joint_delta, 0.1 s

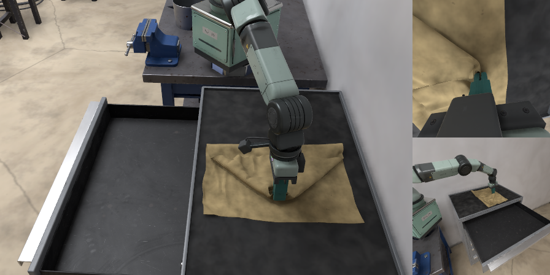R joints 44 81 30 39 -34 58 -70, 578 -430 132, 12 -8 -99, 73 -67 14, 3. Camera 885 -938 850, -55 48 -68, 67 75 0

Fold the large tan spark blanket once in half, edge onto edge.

R502495499507499495502503
